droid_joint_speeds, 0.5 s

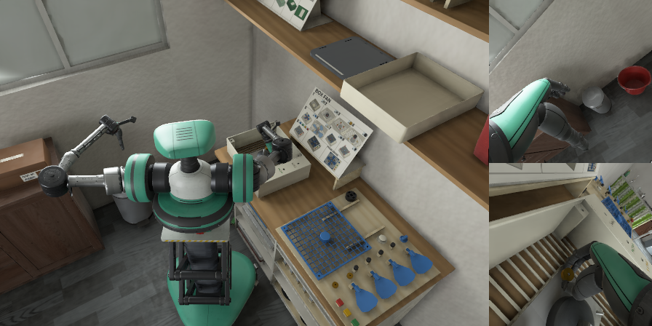R joints 76 38 -95 56 72 -102 156, 500 -387 809, 0 1 -100, -71 -70 -1, 19, tips 14 28 124, 25 62 126, 6 62 124, -9 41 58, -22 41 53. L joints 65 113 -49 136 77 -69 58, 366 405 1095, 0 0 -100, -91 -42 0, 96, tips 15 12 123, 21 -106 124, 4 -106 125, -13 -107 122, -28 -104 102. Torso joints 290. Base. Camera -839 -222 2271, 67 1 -74, 1 -100 -1

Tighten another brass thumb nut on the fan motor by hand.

[0.20, 0.53, -0.40, 1.09, -0.75, 0.61, -0.92, 0.68, -0.001, -0.016, -0.001, -0.001, 0.019, -0.001, 0.000, 0.016, 0.000, 0.000, -0.002, 0.005, 0.000, 0.000, 0.004, 0.00, -0.01, 0.00, -0.01, 0.00, 0.00, 0.00, 0.00, 0.000, 0.000, 0.000, 0.000, 0.000, 0.000, 0.000, 0.000, 0.000, 0.000, 0.000, 0.000, 0.000, 0.000, 0.000, 0.001, 0.000, 0.000, 0.000]
